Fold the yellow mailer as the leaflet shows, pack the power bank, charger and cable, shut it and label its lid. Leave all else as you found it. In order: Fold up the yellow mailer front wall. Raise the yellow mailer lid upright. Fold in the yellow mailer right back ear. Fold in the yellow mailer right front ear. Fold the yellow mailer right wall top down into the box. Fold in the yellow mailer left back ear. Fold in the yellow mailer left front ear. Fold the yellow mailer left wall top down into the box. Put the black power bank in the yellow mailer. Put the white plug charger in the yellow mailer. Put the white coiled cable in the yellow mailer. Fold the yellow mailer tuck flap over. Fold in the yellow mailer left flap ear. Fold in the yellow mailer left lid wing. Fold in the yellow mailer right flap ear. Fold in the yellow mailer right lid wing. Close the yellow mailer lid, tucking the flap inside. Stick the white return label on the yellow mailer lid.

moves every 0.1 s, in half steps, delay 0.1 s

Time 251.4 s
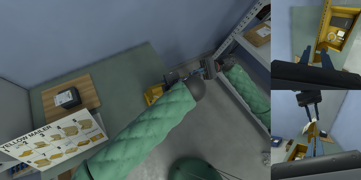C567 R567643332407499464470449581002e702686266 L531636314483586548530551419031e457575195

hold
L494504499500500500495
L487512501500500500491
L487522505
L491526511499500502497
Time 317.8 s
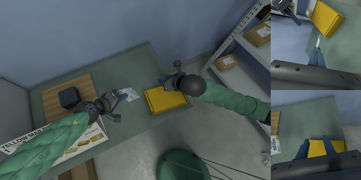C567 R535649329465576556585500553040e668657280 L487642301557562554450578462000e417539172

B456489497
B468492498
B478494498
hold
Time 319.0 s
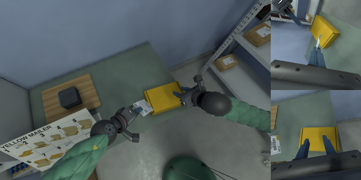C567 R551650313466576556586500552040e684657262 L503642286557562553450578463000e432538158

hold
R501500503498502499500 L510500502503496499500
R502498505495502498500 L521502503503490499500
R501500512493502497500 L531508503504486500500
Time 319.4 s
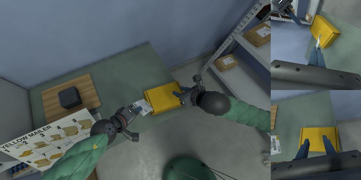C567 R550650314467576556586500551040e683657263 L503643287557562554451579463000e432539158

R502502516491504496500 L536510508507482499500
R501504518487506494500 L543514511508478497500
R498500519487506494503 L543514511508478497500
R499502522487506494500 L543514511508476497500
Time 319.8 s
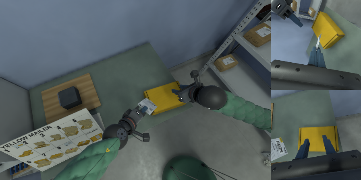C567 R550651317471581551587501549040e679656265 L510645288551558563457581460000e432538164

R499502522485506493500 L540516509508476497500
R498502519485506493495 L542514508508478497500
R498502519487506494500 L541514507508478497500e510546535
R500504520487506494500 L542514510508476497500e509560528
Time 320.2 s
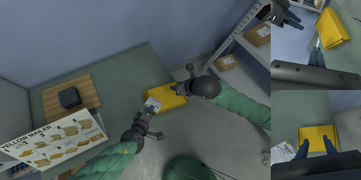C567 R549652322477587543589501545043e673655267 L518649291540553574466584458000e434540174

R498502519486506496500 L542516510508476497500e510574522
R498502519486506496500 L543518513508476497500e512584521
R500500520487506494500 L540518514508476497500e515584520
R498500519487504494500 L540518514508478497500
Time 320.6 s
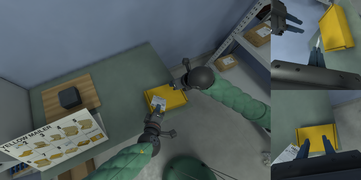C567 R548654326482592535591502540038e667653269 L526654294527548583476587457000e436554178

R498502519487506494503 L540518514510476498500
R500504520487506494500e460490511 L539518520510476498500
R500504520487506494495 L538518524508476497500
R497506516487506494500 L536520527508478497500
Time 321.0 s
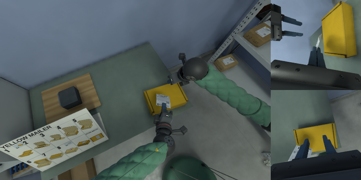C567 R547655331488596527593502536041e661651271 L534658297513543589485590459000e441568185

R498510514487506494500 L533520528509478495500
R500516511489504495500 L533522528509476495500e542560554
R499518508489502495500 L533522528508476497500
R499522506490500498500 L533524530508476497500
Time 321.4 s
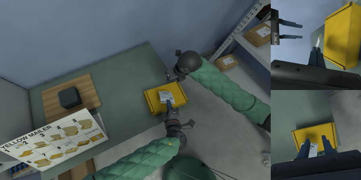C567 R547658334493598518595501533036e656649273 L541663304499537593494593463000e448581195

R499526506490500498500 L531526529507476494500
R499530502491500496500 L527526528506476496500
R497530501493500497500 L526528525508478497500e554554542
R497530501492500499500 L523528521507480499500
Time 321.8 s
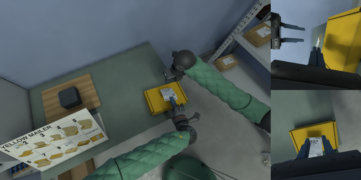C567 R546664335496599511595500532036e653649273 L546669310484533593504594467000e458594204

R500530500492500499500 L520528518506482501500
R500524500495500498500 L516524514505484502500
R501516498496500498500 L512520508504488502500
R501506498 L505510502502494501500
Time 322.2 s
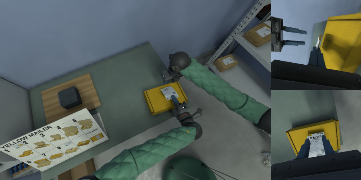C567 R545671336498600505595500532036e652649272 L550676315472529592508596472000e468604210

hold
hold
hold
hold
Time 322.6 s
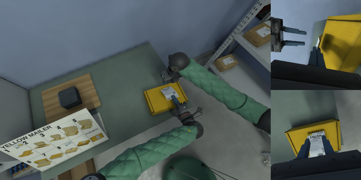C567 R545672336498600504595500532036e652649272 L551677315469528591508596473000e470606211

R504502500 L505500502
R504506500e488498497 L506502505
R503508497 L507504508
R502510496498500499500 L505506509
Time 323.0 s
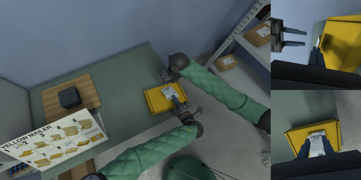C567 R545673336498600504595500532036e652649272 L551678316469528591508596473000e470606211

R503514497 L504510506
R503514497 L502510501
R503514497 L504512495502500501500e507506508
R503514497497500501500 L506514492
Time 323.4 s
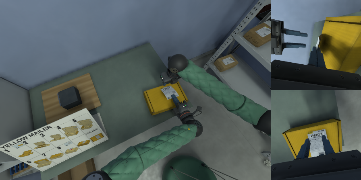C567 R545676335499600504595500532036e651650271 L551680317469528591508596473000e472608212

R503516497 L507516490504500502500
R503514497 L505518489504500502500
R504516495 L505520489504500502500
R503514497498500499500 L506516492505500502500
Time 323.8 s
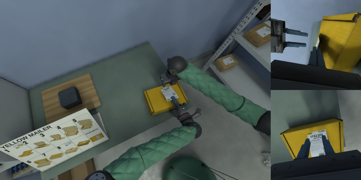C567 R545680335498600502595501532036e652651270 L552684315469526592508597475000e473610212

R503514497 L505514494505500502500
R503510499 L504514495504500502500
R503508497 L502512495504500502500
R501504498 L502508496e508502506
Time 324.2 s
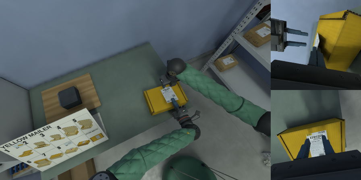C567 R546684335499600501595500532036e652651269 L552688314469522592506597479000e475613211

R501502498
hold
hold
hold
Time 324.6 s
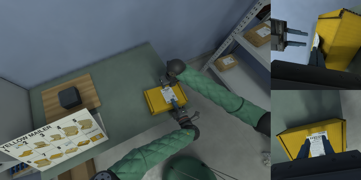C567 R545685335499600501595501532036e652651269 L552689314469521593506598480000e476614211

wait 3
L503498497
hold
L503498499
hold
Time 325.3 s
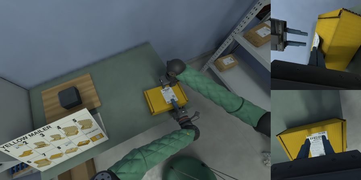C567 R545685335499600501595501532036e652651269 L552690314469521593506598480000e476614211

hold
R504510495
R506522492
R505530494
R503528499
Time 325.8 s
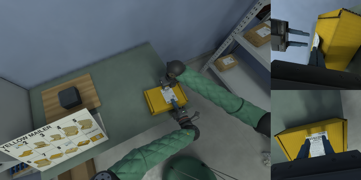C567 R546687334499600501595501532036e653652268 L552690314469521593506598480000e476614211

R503524499
R503514499
R503508499e484498497
R503506499
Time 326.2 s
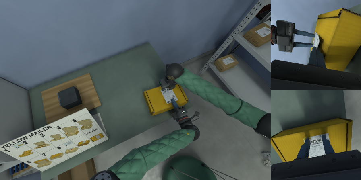C567 R546693334499600501595500532036e653652267 L552690314468521593506598480000e476614211

hold
hold
hold
L503494499500500500514
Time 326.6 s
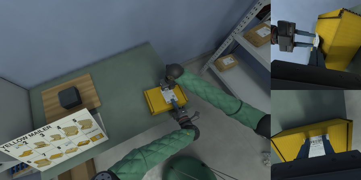C567 R546693334499600501595501532036e652653266 L552690314469521593506598480000e476614211

L503490499
L503488497
L503488493
L507492484
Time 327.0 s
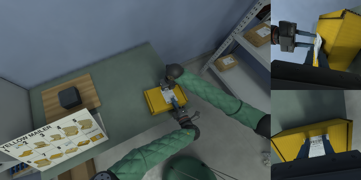C567 R546693334499600501595500533036e652653266 L552688314468521593506598480014e475613211

L510494474
L513494466
L513492462500500500506e496504494
L512486453
